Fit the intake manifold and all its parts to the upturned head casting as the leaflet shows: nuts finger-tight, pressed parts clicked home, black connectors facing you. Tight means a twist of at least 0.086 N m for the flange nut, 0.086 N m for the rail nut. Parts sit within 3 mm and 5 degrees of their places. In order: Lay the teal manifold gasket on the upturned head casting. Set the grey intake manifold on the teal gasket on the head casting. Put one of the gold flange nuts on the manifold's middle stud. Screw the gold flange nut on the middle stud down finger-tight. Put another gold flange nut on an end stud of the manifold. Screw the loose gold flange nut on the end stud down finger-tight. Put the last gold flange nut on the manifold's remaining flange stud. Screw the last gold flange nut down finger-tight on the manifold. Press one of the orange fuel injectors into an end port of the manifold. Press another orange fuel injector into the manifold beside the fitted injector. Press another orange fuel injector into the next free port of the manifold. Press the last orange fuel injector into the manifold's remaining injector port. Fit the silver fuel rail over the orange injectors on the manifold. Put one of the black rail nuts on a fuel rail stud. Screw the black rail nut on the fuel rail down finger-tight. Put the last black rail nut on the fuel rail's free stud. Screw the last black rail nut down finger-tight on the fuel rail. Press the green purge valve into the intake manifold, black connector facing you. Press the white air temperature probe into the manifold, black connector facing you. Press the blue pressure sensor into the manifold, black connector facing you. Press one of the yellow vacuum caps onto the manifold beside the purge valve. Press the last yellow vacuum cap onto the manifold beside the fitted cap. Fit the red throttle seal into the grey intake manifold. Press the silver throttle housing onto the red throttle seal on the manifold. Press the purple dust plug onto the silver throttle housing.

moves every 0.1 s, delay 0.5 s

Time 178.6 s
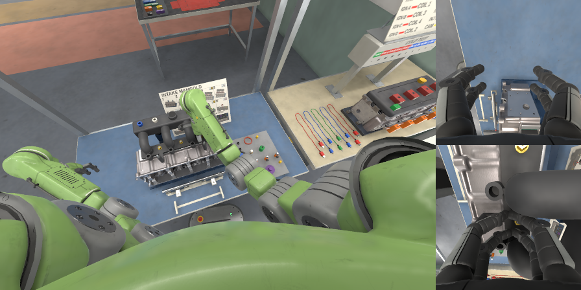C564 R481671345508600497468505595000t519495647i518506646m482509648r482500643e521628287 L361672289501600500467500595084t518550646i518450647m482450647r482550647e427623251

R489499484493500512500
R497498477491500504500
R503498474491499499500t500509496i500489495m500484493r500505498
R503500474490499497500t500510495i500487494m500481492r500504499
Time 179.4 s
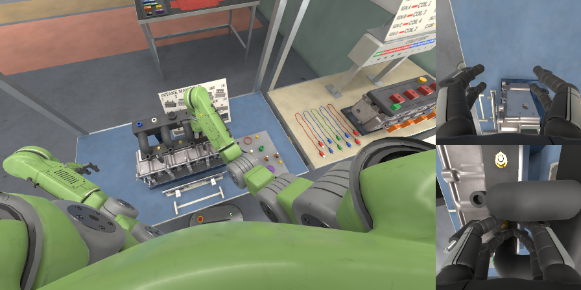C564 R475670347493600496468501595000t518497646i518505646m482511649r482502642e521629287 L360672289500600500468500595084t518550646i518450647m482450647r482550647e426622250

R499504489497500499500
R508504494500500492500
R515504500504500485500
R512501511508500488500t500506498i500488495m500482493r500499501
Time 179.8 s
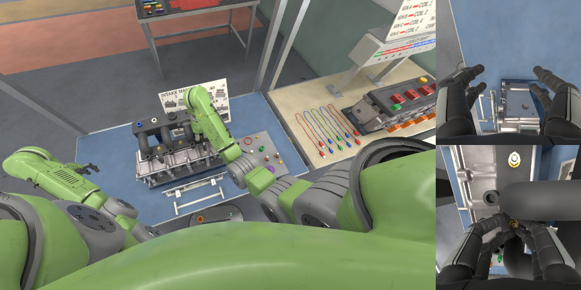C564 R477670344495600493468505595000t518497646i518508647m482518650r482505641e522628286 L360672288500600500468500595084t518550646i518450647m482450647r482550647e426622249

R504499520509499497500t500502499i500493497m500490496r500497502
R501500525510499502500t500503498i500496498m500491496r500497501
R499501525509500504500t500504497m500492496
R492501512502500510500t500506497i500493497m500491496r500505498
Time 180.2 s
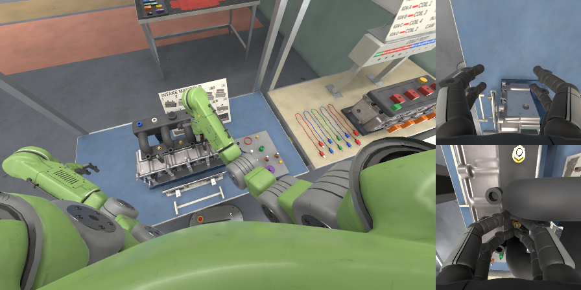C564 R480671344506600495469506595000t518497646i518508647m482510649r482501643e521627287 L361672288500600500468500595084t518550646i518450647m482450647r482550647e426623250

R486501497495500516500t500509496i500488494m500488494r500511495
R489499484492500512500t500510496i500486493m500486493r500513494
R497498477492500504500i500486493
R502499474491500499500
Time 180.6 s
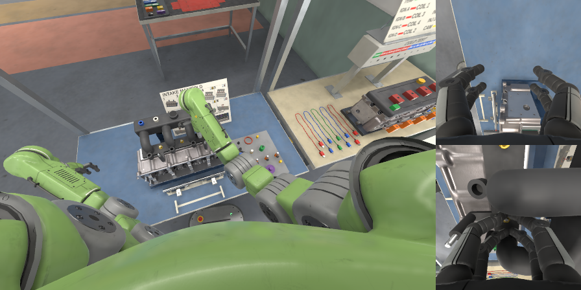C564 R480671353507600506468496595000t519494647i518506647m482507647r482494646e521628289 L361672290501600500468500595084t518550646i518450647m482450647r482550647e427623252

R505500474491500496500t500509496i500485493m500481492r500506498
R513502484497499489500t501506497i500490495m500483493r500499501
R517503496503499484500t500506497i500487494m500477491r500501500
R513501511507500488500i500486493m500480491r500504498
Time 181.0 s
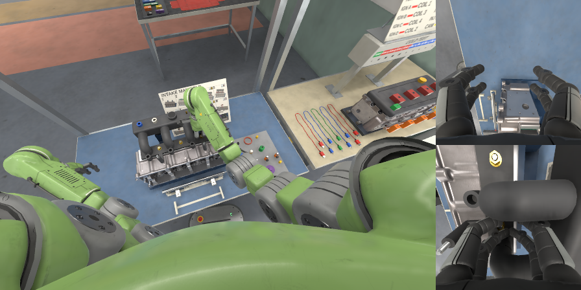C564 R475671350492600500468497595000t518496646i518506647m482508647r482498644e521629288 L361672289500600500468500595084t518550646i518450647m482450647r482550647e426622250

R504499520508500497500t500508496i500485493r500507497
R500500525510500502500
R500501526509500503500
R497502513503500506500
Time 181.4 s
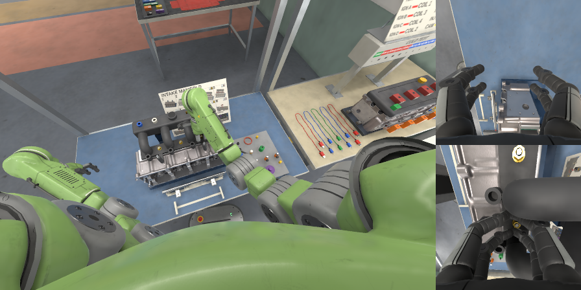C564 R479671344503600494468506595000t518497646i518506647m482510648r482501643e522628287 L361672288500600500468500595084t518550646i518450647m482450647r482550647e426622250

R495502497497500508500r500507498
R498499487495500505500
R502498483495500501500
R502498488496500500500
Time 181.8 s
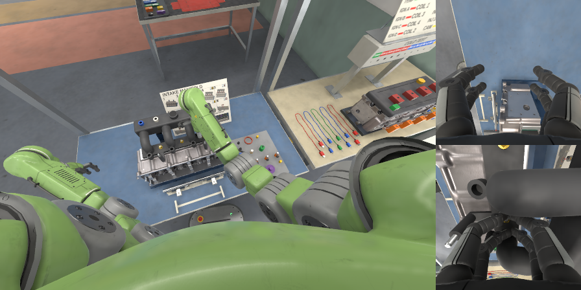C564 R480670353507600506468496595000t519495646i518503645m482509648r482499643e521628290 L361672290501600500468500595084t518550646i518450647m482450647r482550647e427623252

hold
Rt500507497i500491496m500487494r500503499
R501500500t500504498i500496498m500492496r500498501
hold
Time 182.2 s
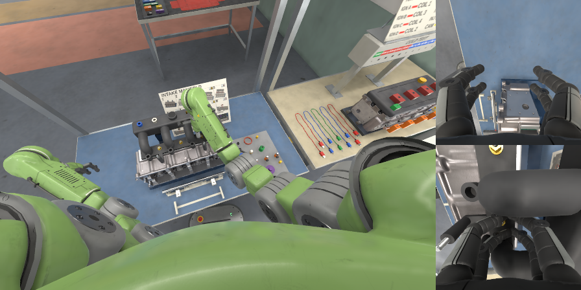C564 R477671350500600502468498595000t518494647i518505646m482509648r482499643e520629288 L361672289500600500468500595084t518550646i518450647m482450647r482550647e426622250

Rt500503498i500496498m500493496
Rm500494497
R501499498499500503500t500501499i500498499m500497498r500500499
R501499499498500507500t500497499i500503500m500502499r500496500
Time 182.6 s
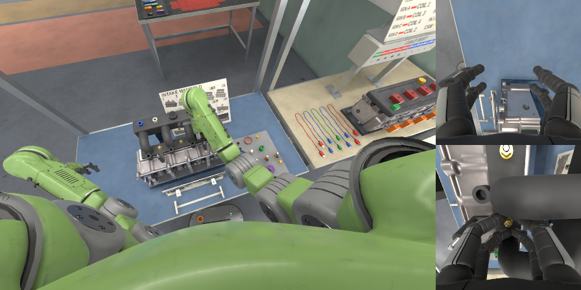C564 R478671349500600500468500595000t518494647i518506646m482509648r482499644e521629288 L361672289501600500468500595084t518550646i518450647m482450647r482550647e427623251

R500499499497500509500t500494500i500507501m500506500r500494501
R499498499497500509500
R499498499497500509500
R500498498497500508500i500501500m500501500
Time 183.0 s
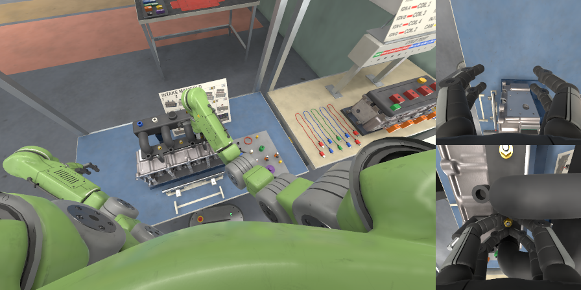C564 R478671349500600500468500595000t518494647i518506646m482507647r482494645e521629288 L361672289500600500468500595084t518550646i518450647m482450647r482550647e426623251

R499498495497500505500
R498498492495500502500t500501500
R498498491494500501500i500499500m500499500
R497499489493499501500
